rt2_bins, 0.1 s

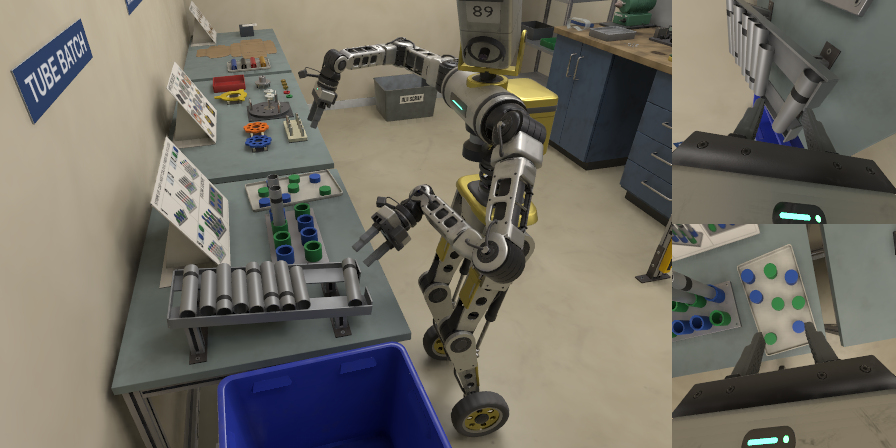R 473 -362 1067, 42 3 -91, 7 -100 0, 56. L 410 231 940, 82 35 -46, -46 -10 -88, 53. Base. Camera 576 1165 1665, -9 -83 -55, -99 13 -4

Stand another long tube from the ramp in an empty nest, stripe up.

0 128 128 128 128 128 128 125 128 132 122 134 129 127 133 128 128 128
